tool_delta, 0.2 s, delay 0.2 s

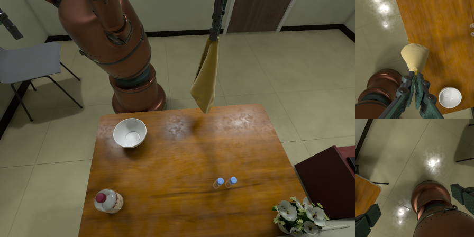R -614 348 608, 0 100 0, -77 0 63, 138. L 126 303 531, 0 100 1, -44 1 -90, 4. Camera 739, 1 84 54, 100 -1 0

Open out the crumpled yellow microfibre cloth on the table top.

R500500500 L500500500500500500497
